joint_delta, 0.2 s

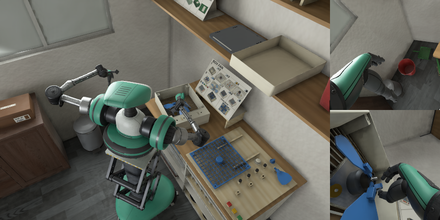R joints 48 38 -64 98 4 -42 22, 608 -97 886, 58 -21 -79, 66 69 30, 30, tips 15 24 125, 24 69 126, 6 69 125, -10 40 66, -22 39 60. L joints 65 113 -49 136 77 -69 58, 365 405 1096, 0 0 -100, -91 -42 0, 96, tips 15 12 123, 21 -106 124, 4 -106 125, -13 -107 122, -28 -104 102. Torso joints 290. Base. Camera -667 -554 2271, 60 29 -74, 43 -90 -1

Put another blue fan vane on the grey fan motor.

R508504501510512491494501t500500500i500500500m500500501r500500500l500500500 B500500500
